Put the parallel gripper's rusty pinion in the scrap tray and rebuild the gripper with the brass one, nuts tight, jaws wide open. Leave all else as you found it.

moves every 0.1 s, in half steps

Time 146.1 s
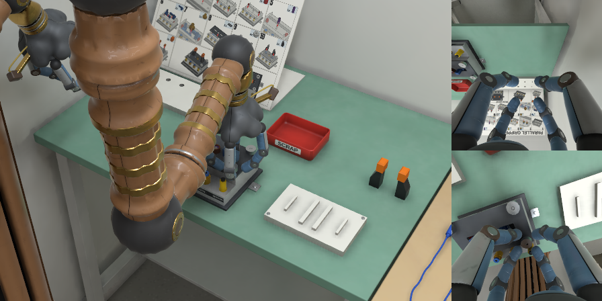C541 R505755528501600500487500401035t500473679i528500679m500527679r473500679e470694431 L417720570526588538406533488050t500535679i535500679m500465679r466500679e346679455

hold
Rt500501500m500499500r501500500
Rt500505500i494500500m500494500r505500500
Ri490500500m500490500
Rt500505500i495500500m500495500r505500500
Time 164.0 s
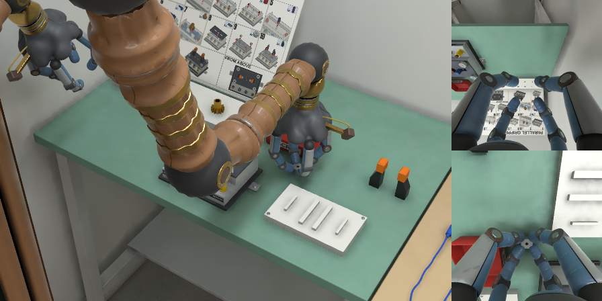C541 R543769542500600499402499481018t500481677i519499678m501519677r482500678e488688455 L417720569526588538406533488050t500535679i535500679m500465679r466500679e345678455

R498504498
hold
Rm498485492r516501491
hold
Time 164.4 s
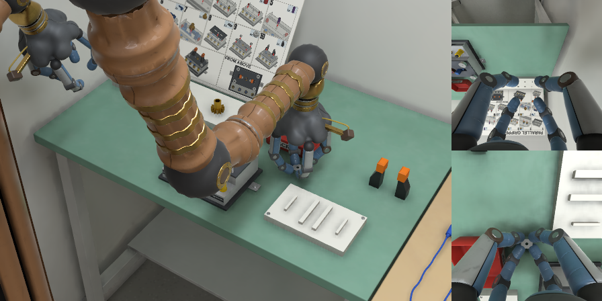C541 R543769542500600499402500481018t500481677i519499678m500519677r482500678e488688454 L417720570526588538406533488050t500535679i535500679m500465679r466500679e345678455

R498500498
R498502498
R498502498
R500502498
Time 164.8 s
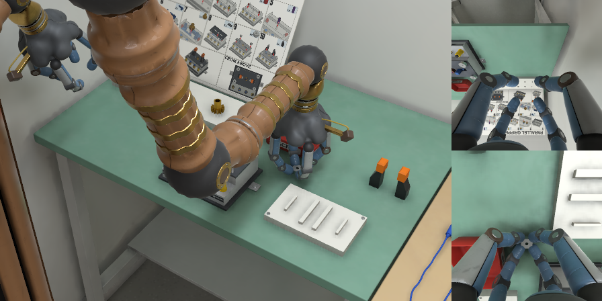C541 R543770542500600499402500481018t500481678i519499678m500519677r482499678e488688454 L417720570526588538406533488050t500535679i535500679m500465679r466500679e345678455

R500502498
R498502498
R498502498
R500504498
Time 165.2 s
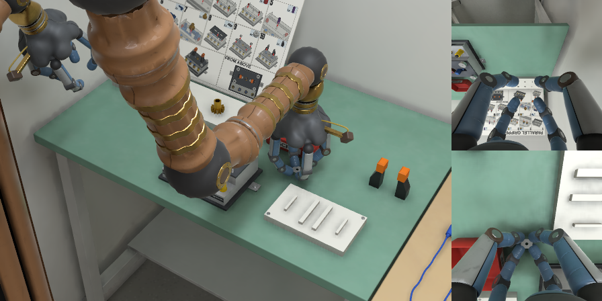C541 R543771542500600499402500481018t500481678i519499678m500519677r482499678e488688454 L417720570526588538406533488050t500535679i535500679m500465679r466500679e345678455

R500504498
R500502500
R498498498
hold
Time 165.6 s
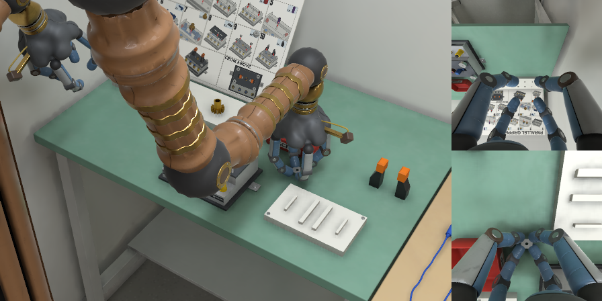C541 R543771542500600499402500481018t500481678i519499678m500519677r482499678e488688454 L417720570526588538406533488050t500535679i535500679m500465679r466500679e345678455

hold
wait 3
Rt500505498i491500496m499492496r509501495
Rt500501500i499500500m500499500r501500500
Rt500499500i501500500m500501500r499500500
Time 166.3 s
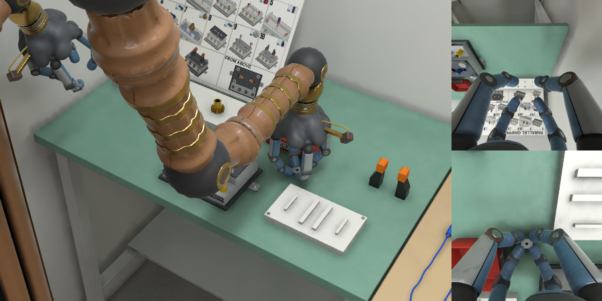C541 R543771542500600499402500481020t500480678i520500678m500520678r481499679e488688454 L417720570526588538406533488050t500535679i535500679m500465679r466500679e345678455

R500500500t500498500i501500500m500501500r499500500
Rt500498499i502500499m500502499r498500499
Rt500497499i502500499m500502499r497500499
Rt500497500i504500500m500504500r496500500
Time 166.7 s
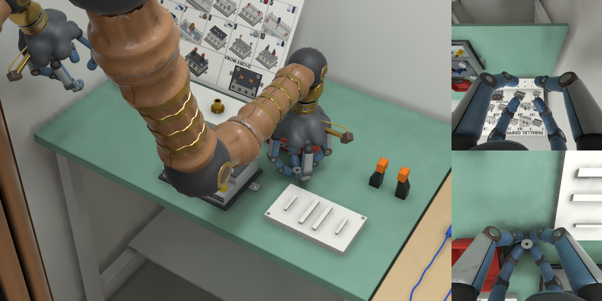C541 R543771542500600499402500481024t500478677i522500678m500522677r479499678e488688454 L417720570526588538406533488050t500535679i535500679m500465679r466500679e345678455

Ri503500500m500502500
Rt500498501i503500501m500503501r496500501
hold
R498498498
R498494498
R498488498r499501500
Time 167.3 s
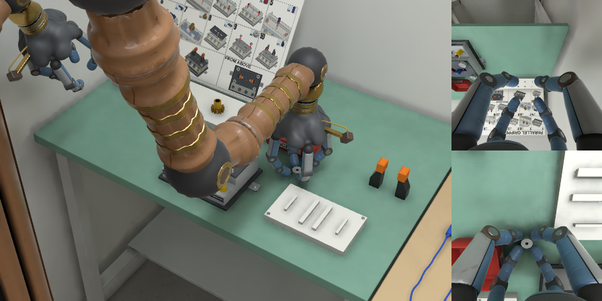C541 R543771542500600499402500481031t500475678i525500678m500525678r475499678e488688454 L417720570526588538406533488050t500535679i535500679m500465679r466500679e345678455

R498482498
R498474498t500499500i501500500
R498464498m500501501
R498468498
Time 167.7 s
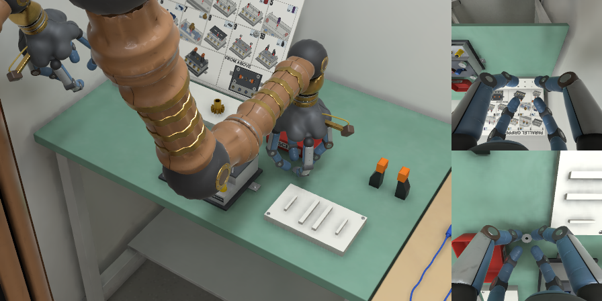C541 R542766542500600500402500481031t500474678i526500678m500525678r474500678e488688454 L417720570526588538406533488050t500535679i535500679m500465679r466500679e345678455

R500484498t500499501r499500501
hold
R500498498
hold
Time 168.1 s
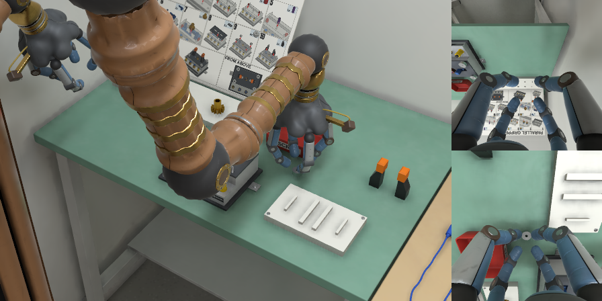C541 R543763542500600499402500481034t500473679i526500678m500526679r473500679e488688454 L417720570526588538406533488050t500535679i535500679m500465679r466500679e345678455

R498496498500502500500
R498492498500506500500
R500486500500512500500
R500478500500520500500
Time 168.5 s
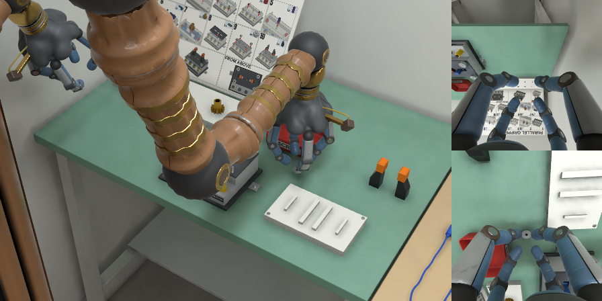C541 R543761542500600499401500488034t500473679i526500678m500526679r473500679e488688454 L417720569526588538406533488050t500535679i535500679m500465679r466500679e345678455

R500470498500526500500
R500466498500530500500
R500462498500532500500
R498462498500534500500
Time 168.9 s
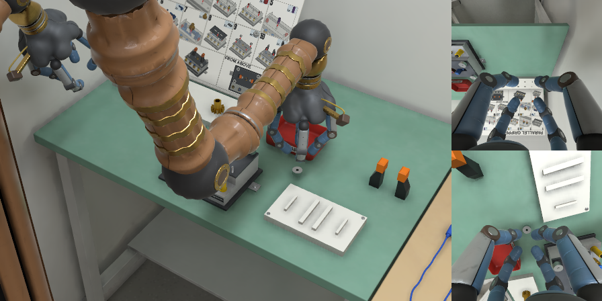C541 R543755542500600500400500508034t500473679i526500678m500526679r473500679e487688454 L417720570526588538406533488050t500535679i535500679m500465679r466500679e345678455

R496466498500534500500
R490474499500534500500
R484482501500534500500
R478490502500532500500
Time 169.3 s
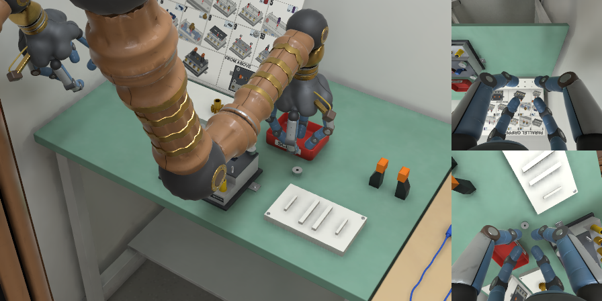C541 R540749542500600500407500537034t500473679i526500678m500526679r473500679e486689454 L417720570526588538406533488050t500535679i535500679m500465679r466500679e345678455

R472496501500532502500
R470498501500534502500
R470498501500534500500
R470498499500532500500
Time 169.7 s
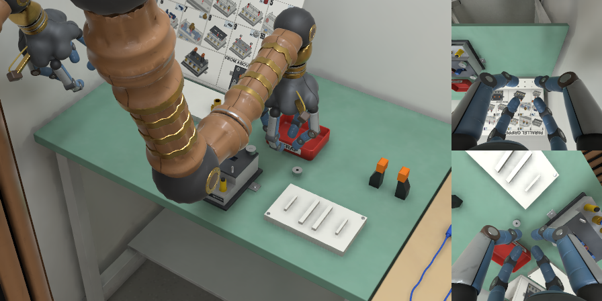C541 R534748543500600500420500560034t500473679i526500678m500526679r473500679e484689453 L417720570526588538406533488050t500535679i535500679m500465679r466500679e345678455

R470500499500532500500
R470500499500534500500
R472498499500534500500
R470498501500534502500
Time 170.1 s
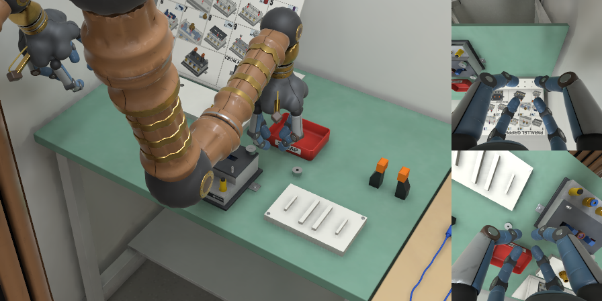C541 R527748543500600500438500578034t500473679i526500678m500526679r473500679e481690451 L417720570526588538406533488050t500535679i535500679m500465679r466500679e346678455

R470498501500532502500
R470498501500532500500
R468500501500534500500
R470500499500534500500
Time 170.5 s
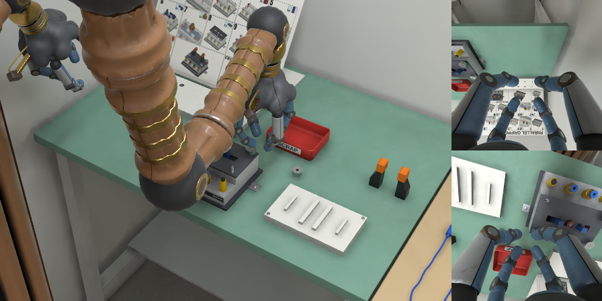C541 R521749544500600500460500592034t500473679i526500678m500526679r473500679e479691450 L417720570526588538406533488050t500535679i535500679m500465679r466500679e346678455

R472498499500532500500
R476500500500528500500
R480502500500522500500
R486504499502514500500
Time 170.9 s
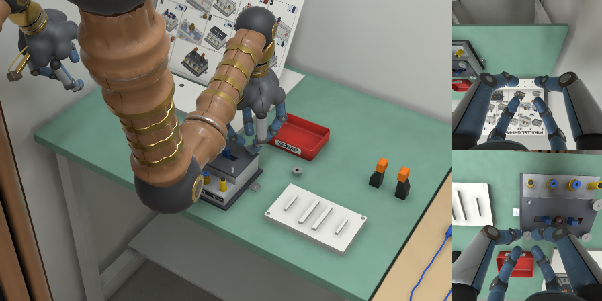C541 R516749544500600500479500598034t500473679i526500678m500526679r473500679e477691449 L417720570526588538406533488050t500535679i535500679m500465679r466500679e346678455

R492506499502508502500
hold
R498500498500500500500
hold
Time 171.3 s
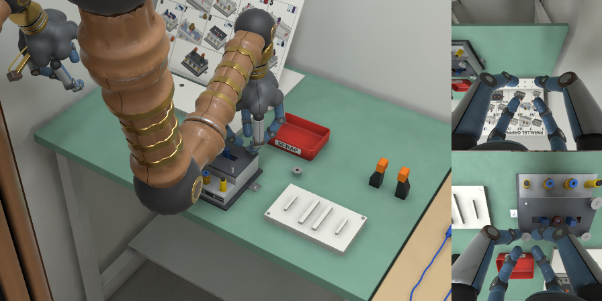C541 R515750544500600500481500598034t500473679i526500678m500526679r473500679e477691448 L417720570526588538406533488050t500535679i535500679m500465679r466500679e346678455

hold
R500498498500520500500
R500498498500546500500
R500498498500570500500
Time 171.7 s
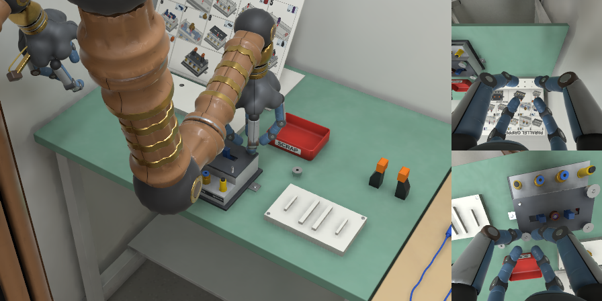C541 R515750544500600500505500600034t500473679i526500678m500526679r473500679e477691448 L417720570526588538406533488050t500535679i535500679m500465679r466500679e346678455

R500498498500586500500
R500500498500594500500
R500500498502596500500
R498498498502596500500
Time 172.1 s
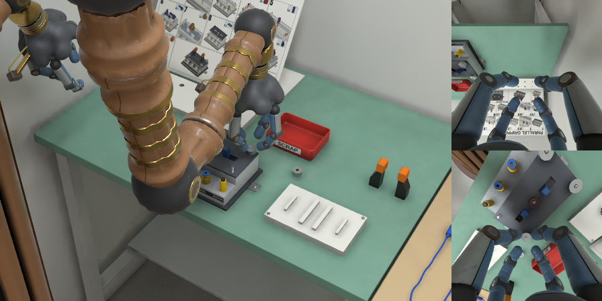C541 R515750544500600501570500572034t500473679i526500678m500526679r473500679e476691448 L417720570526588538406533488050t500535679i535500679m500465679r466500679e346678455

R498498496500594500500
R500500496500594500500
R498500498500596500500
R498500498502596500500
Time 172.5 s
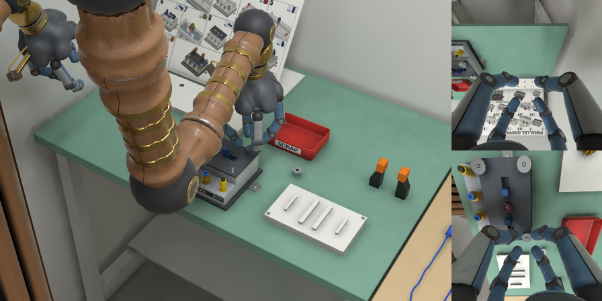C541 R515750544500600500599500516034t500473679i526500678m500526679r473500679e475691449 L417720570526588538406533488050t500535679i535500679m500465679r466500679e346678455

R500498498502596500500
R500498496500596500500
R500498498500594500500
R498500498500594500500
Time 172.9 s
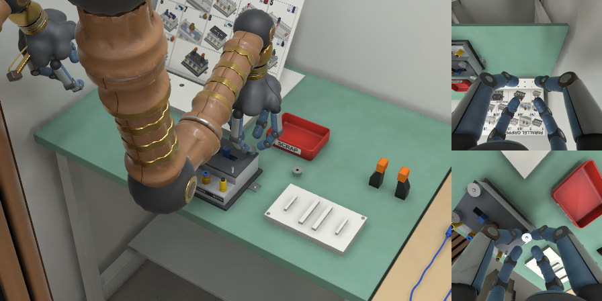C541 R515750544501600500584500446034t500473679i526500678m500526679r473500679e474691449 L417720570526588538406533488050t500535679i535500679m500465679r466500679e346678455

R500500498502596500500
R500500498502596500500
R498498498500594500500
R500498498500590500500
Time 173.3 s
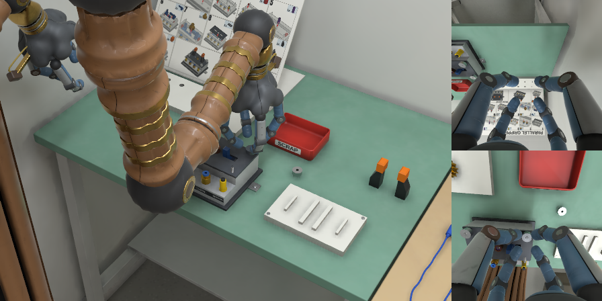C541 R515750544501600500526500403034t500473679i526500678m500526679r473500679e474691449 L417720570526588538406533488050t500535679i535500679m500465679r466500679e346678455

R500500498500572500500
R498502498500550500500
R498510500500524500500
R500516500
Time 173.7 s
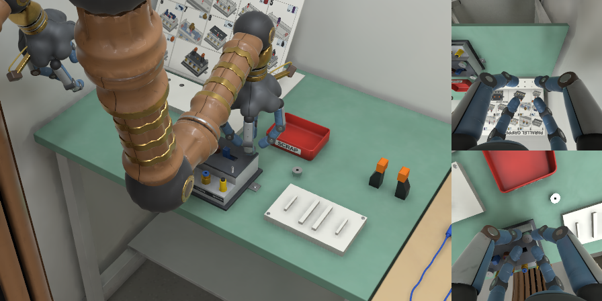C541 R515752544500600500486500401034t500473679i526500678m500526679r473500679e473691449 L417720570526588538406533488050t500535679i535500679m500465679r466500679e346678455

R500518498
R500516498
R500516496
R500512496
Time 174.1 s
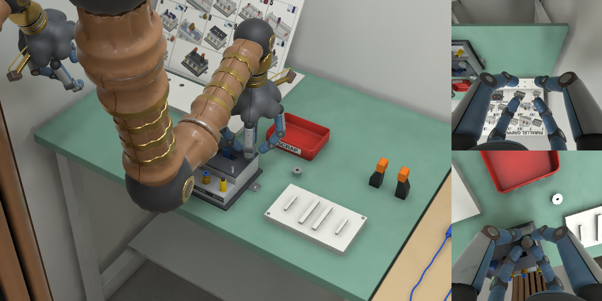C541 R515756544500600500486500401034t500473679i526500678m500526679r473500679e473691449 L417720570526588538406533488050t500535679i535500679m500465679r466500679e346678455

hold
hold
Rt500502500m500499500r502500500
Rt500506500i494500501m500495500r506500500
Ri491500501
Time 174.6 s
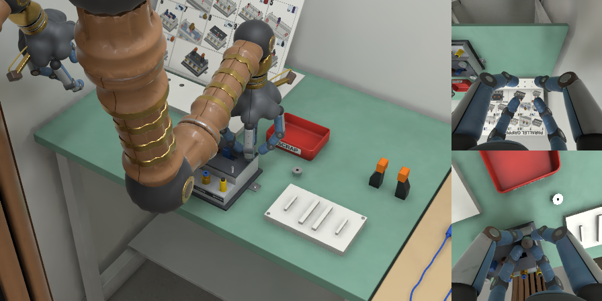C541 R515756544500600500486500401028t500477679i524500679m500524679r476500679e473691449 L417720570526588538406533488050t500535679i535500679m500465679r466500679e346678455

Rt500506500i495500500m500494500r506500500
Rt500505499i495500499m500494499r506500499
Rt500502499i495500498m500497498r504500498
Rt500508496i486500494m500488494r512500494
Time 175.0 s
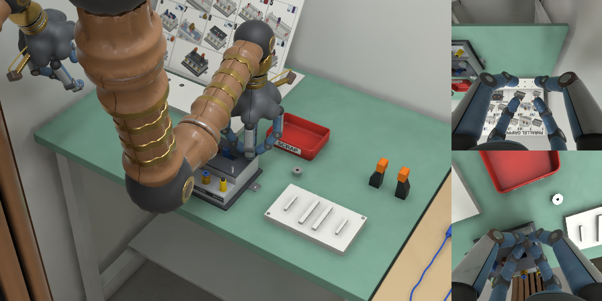C541 R515756544500600500486500401019t500481679i519500679m500520679r481500679e473691449 L417720570526588538406533488050t500535679i535500679m500465679r466500679e346678455

Rt500514492i478500487m500480488r520500488
Rt500512493i480500489m500482490r518500490
Rt500510494i483500490m500485491r516500491
Rt500509495m499486492r515501492
hold
Ri484500491
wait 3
Rt500508495r514501492
R498498498500486500500i485499491
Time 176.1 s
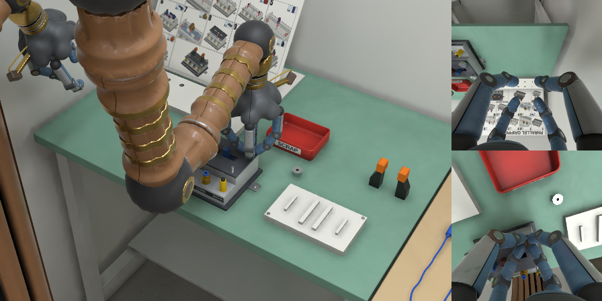C541 R515756544501600500488500401013t500484677i516500678m500517677r483500678e473691449 L417720570526588538406533488050t500535679i535500679m500465679r466500679e346678455

R498498498500464500500m499487493
R498498498500438500500i484499491
R500498498500418500500t500510494i482499489m500484491r517502490
R500496498500408500500t500512493i478499487m500481489r520502488
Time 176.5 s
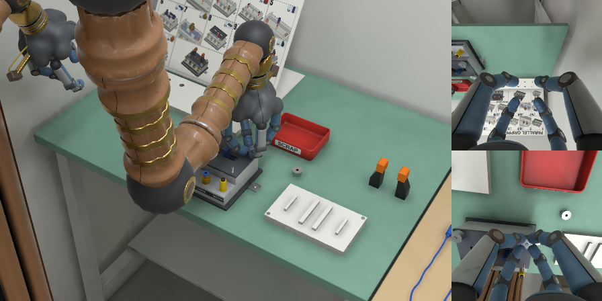C541 R515756544501600500538500408013t500484677i515500678m500517677r483499678e474691449 L417720570526588538406533488050t500535679i535500679m500465679r466500679e346678455

R498496498500404500500t500514492i476499485m500478487r523502486
R498496496502404500500
R498496496502404500500m500479487r522502486
R500496498500404500500t500513492i477498485m500480487e498500504
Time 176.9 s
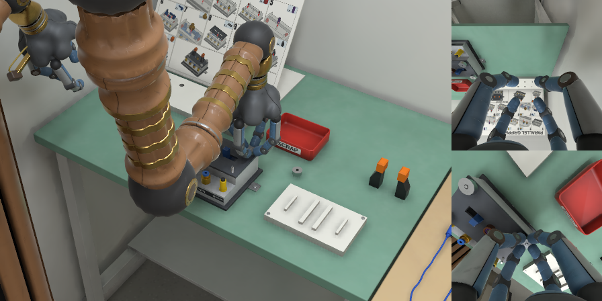C541 R515756544500600501590500457012t500484677i515500678m500516677r484499677e474692447 L417720570526588538406533488050t500535679i535500679m500465679r466500679e345678455

R498496498500404500500i478498486m500481488r521502487
R498496498500404500500
R500496498500404500500
R500496498500404500500
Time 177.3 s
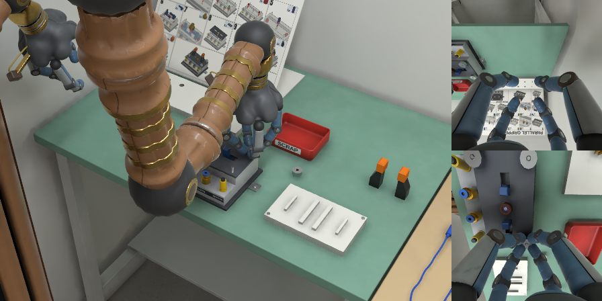C541 R515756544500600501596500529013t500484677i515500678m500516677r484499677e475692448 L417720570526588538406533488050t500535679i535500679m500465679r466500679e346679455

R500496498500404498500
R500496498500404498500
R500496498500404500500
R500498498500404500500
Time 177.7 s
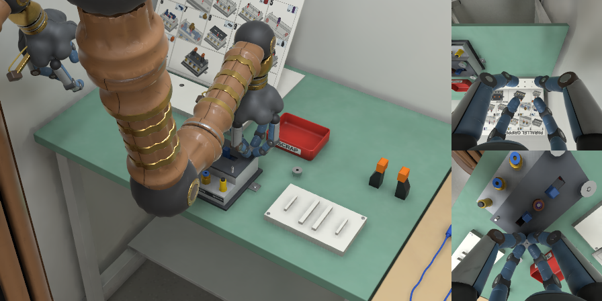C541 R515756544500600501551500586013t500484677i515500678m501516677r484499677e475692447 L417720570526588538406533488050t500535679i535500679m500465679r466500679e346679455

R500498498500404500500
R500496498498404500500
R500498498498404500500
R500498498500404500500
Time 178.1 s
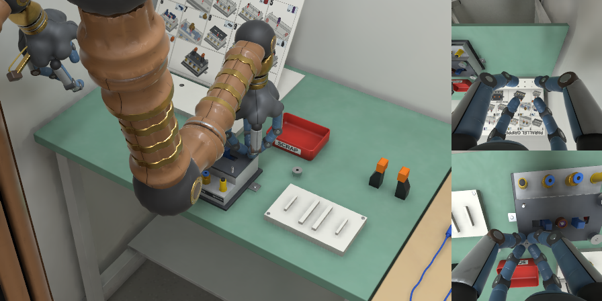C541 R515756544499600500480500598013t500484677i515500678m501516677r484499677e476692448 L417720570526588538406533488050t500535679i535500679m500465679r466500679e346679455

R498498498502404500500t500513493m499481488r520503487
R500498498500404500500
R500498498500404498500
R498498498500404498500
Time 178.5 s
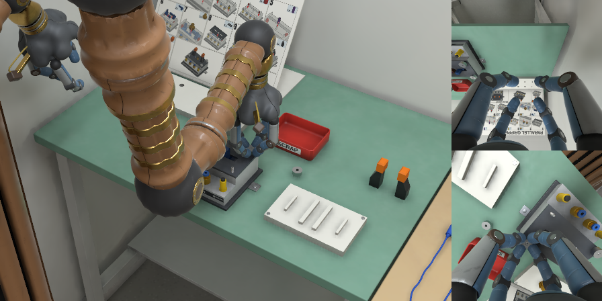C541 R515756544500600500419500559013t500484677i515500678m501516677r484500677e477692447 L417720570526588538406533488050t500535679i535500679m500465679r466500679e346679455

R498496498500404500500t500512493i479498487m499482489r519503488
R500496498500404500500
R500498498500404500500t500511493i480498488m499483490r519503489
R500498500500404500500r518503489
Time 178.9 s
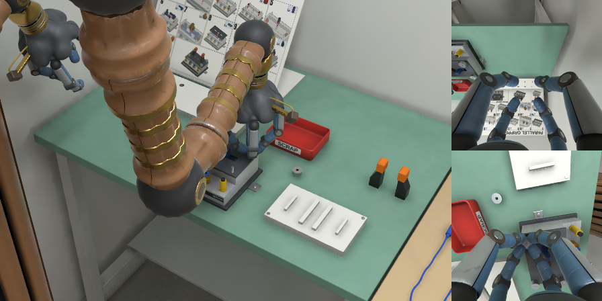C541 R515756544500600499401500489013t500484677i516500678m501516677r484500677e478692447 L417720570526588538406533488050t500535679i535500679m500465679r466500679e346679455

R498498500500404500500
R498498498500404500500t500512493i479498487m498482489r519503488
R498498498500412500500t500513493i478498486m498481488r520503487
R498498498500430500500
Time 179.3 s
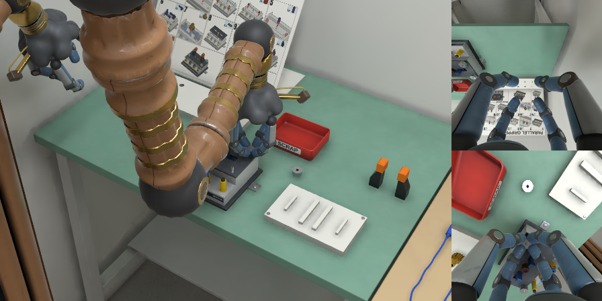C541 R515756544501600499430500428013t500484677i516499678m501516677r484500677e479692447 L417720570526588538406533488050t500535679i535500679m500465679r466500679e346679455

R498498498502452500500
R498498498502476500500
hold
Rt500512493i479498487m498482489r519502488
hold
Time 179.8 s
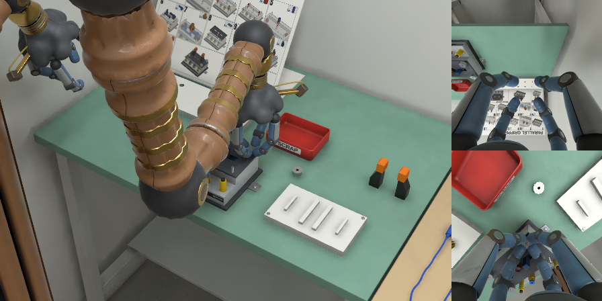C541 R515756544501600500443500418013t500484678i516499678m501516677r484500677e479692446 L417720570526588538406533488050t500535679i535500679m500465679r466500679e346679455

Rt500507496i487499493m499489494r512502494
Rt500501499i498500499m500498499r502500499
Rt500499500i501500500m500501500r499500500
Rt500499500i501500500m500501500r499500500
Rt500498499i501500499m500502499r498500499
Ri502500499m500502499r498500499
Rt500494500i507500499m499506500r494501500
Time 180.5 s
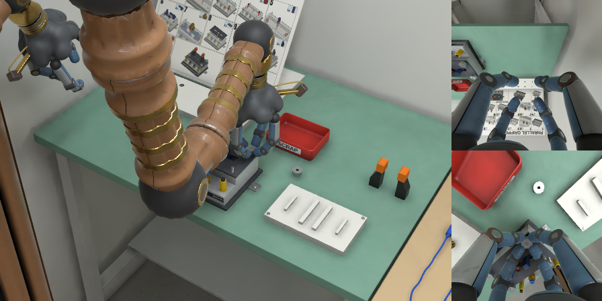C541 R515756544501600500443500418019t500481677i519499678m501519677r481499677e479692446 L417720570526588538406533488050t500535679i535500679m500465679r466500679e346679455

R500498498t500494501i508500500m499506501
Ri506500501m499505502r495500502
Rt500498501
Rr498500501
hold
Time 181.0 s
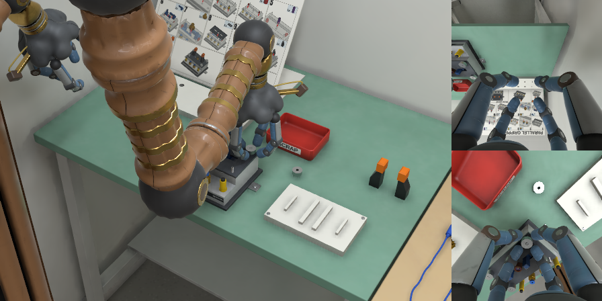C541 R515756544501600500443500418031t500475678i526499679m500525679r475500679e479692446 L417720570526588538406533488050t500535679i535500679m500465679r466500679e346679455

R498498498500508500500
R498498498500528500500
R500498498500552500500
R500498498500576500500
